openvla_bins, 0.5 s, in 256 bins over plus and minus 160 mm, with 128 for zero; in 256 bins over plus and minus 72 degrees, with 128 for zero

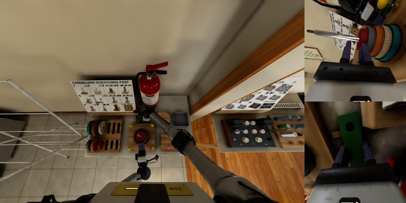R -74 143 932, -30 35 89, -1 -93 37, 39. L -78 311 735, -13 -93 35, 0 35 94, 24. Base. Head 0 69. Camera 913, 0 -36 -93

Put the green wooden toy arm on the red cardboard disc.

128 123 111 128 128 128 90 128 128 128 128 128 128 64 128 128 128 128 128
